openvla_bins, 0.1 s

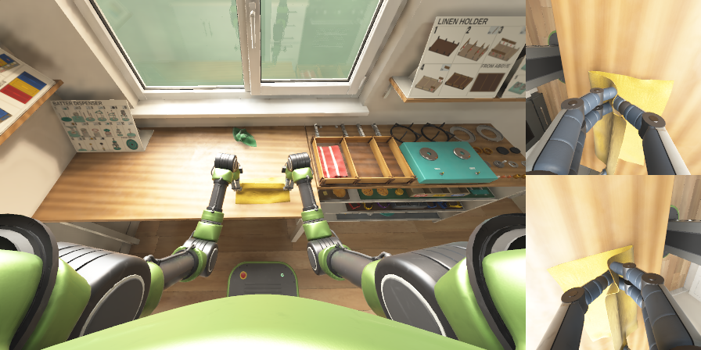R 125 61 905, -8 72 69, -1 69 -72, 0, tips 0 -3 146, 12 4 147, -12 5 147. L -127 63 901, 9 72 69, -1 -69 72, 0, tips 0 2 145, 12 -4 146, -12 -4 147. Base. Head 0 58. Camera 1645, 0 -53 -85

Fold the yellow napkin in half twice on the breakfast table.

129 125 132 123 128 128 0 128 128 128 128 128 128 128 128 128 128 126 133 125 127 129 0 128 128 128 128 128 128 128 128 128 128 128 128 128 128
